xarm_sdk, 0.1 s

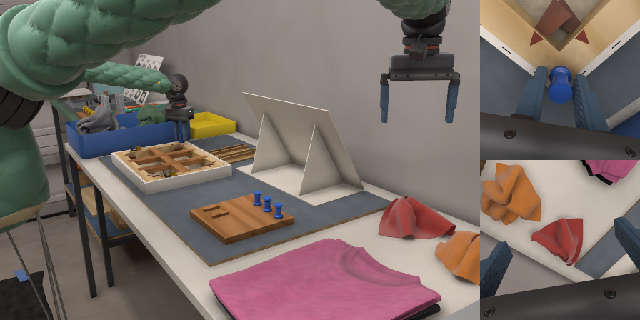R 734 -624 322, 1 0 -100, -63 78 0, 110. L 854 437 69, 1 0 -100, -33 94 -1, 28. Base. Camera -107 -1094 530, 60 74 -30, 76 -64 -4
right.set_servo_cartesian([733.8, -624.2, 321.9, -179.9, 0.3, -141.3])
right.set_gripper_position(850)
left.set_servo_cartesian([854.2, 437.2, 68.7, -179.6, 0.3, -160.7])
left.set_gripper_position(216)
base.move(0.0, 0.0, 0.0)

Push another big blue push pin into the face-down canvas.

right.set_servo_cartesian([734.0, -624.1, 321.6, -179.9, 0.3, -141.3])
left.set_servo_cartesian([854.4, 437.7, 76.9, -179.5, 0.2, -160.7])
